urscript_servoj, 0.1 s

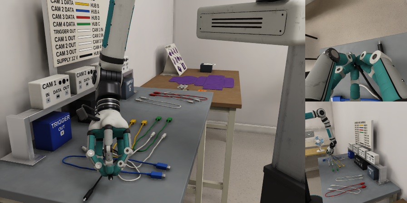R joints -62 69 98 69 44 19, 128 480 62, -61 23 -75, 71 -26 -66, 15, tips 0 -15 143, 10 -3 142, 12 11 144, -11 11 144, -11 -4 142. Torso joints 930. Base. Camera -411 653 401, 84 -45 -29, -47 -88 0
servoj([-1.0840, 1.2019, 1.7079, 1.1994, 0.7743, 0.3268])
rq_move(232)
set_thumb([0.000, -0.015, 0.143])
set_index([0.010, -0.003, 0.142])
set_middle([0.012, 0.011, 0.144])
set_ring([-0.011, 0.011, 0.144])
set_little([-0.011, -0.004, 0.142])
set_torso([0.930])
set_base([0.000, 0.000, 0.0000])

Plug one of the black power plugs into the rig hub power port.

servoj([-1.0138, 1.0855, 1.8281, 1.2212, 0.7689, 0.3270])
rq_move(255)
set_thumb([0.000, -0.010, 0.141])
set_index([0.003, -0.001, 0.138])
set_middle([0.003, 0.004, 0.138])
set_ring([-0.002, 0.003, 0.138])
set_little([-0.005, -0.001, 0.138])
set_base([0.000, 0.000, 0.0001])
